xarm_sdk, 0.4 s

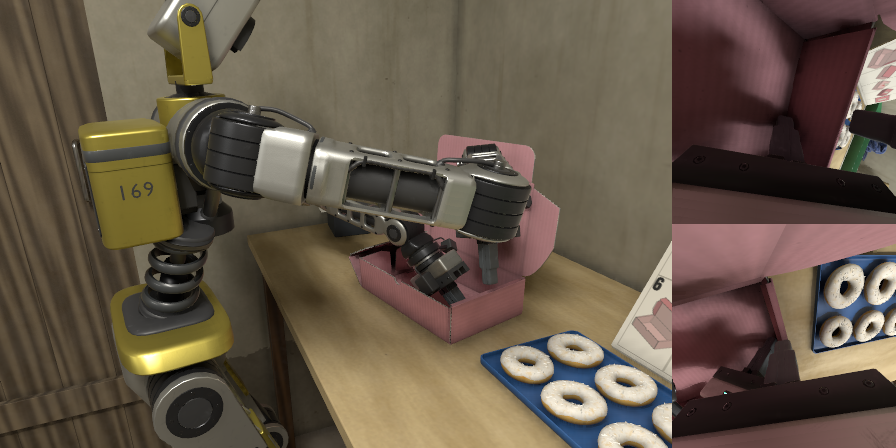R 480 -209 97, -10 -26 -96, 3 -97 26, 0. L 446 -198 18, 24 -65 -72, 2 -74 67, 0. Base. Camera -119 -773 477, 43 84 -32, 88 -47 -5
right.set_servo_cartesian([479.6, -208.6, 97.3, 165.1, 5.7, 0.3])
right.set_gripper_position(0)
left.set_servo_cartesian([445.9, -197.5, 18.0, 137.1, -9.2, 10.4])
left.set_gripper_position(0)
base.move(0.0, 0.0, 0.0)

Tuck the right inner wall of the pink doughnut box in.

right.set_servo_cartesian([478.4, -205.8, 97.8, 167.0, 4.9, 0.4])
left.set_servo_cartesian([432.1, -164.0, 53.2, 137.6, -9.1, 10.3])
left.set_gripper_position(108)
